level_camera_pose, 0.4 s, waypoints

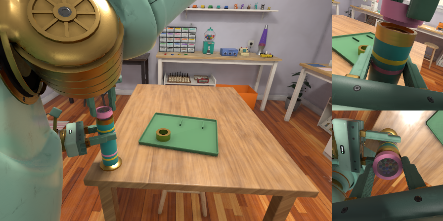R -174 237 470, -1 100 0, 72 1 69, 47. L -163 316 475, 92 0 40, 40 0 -92, 48. Camera 1192, 1 45 89, 100 -2 0
R456559367499600500572501569047 L459579369592500540540500408048

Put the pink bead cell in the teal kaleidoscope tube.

R457560368500600500572500569044 L459579369592500540540500408043
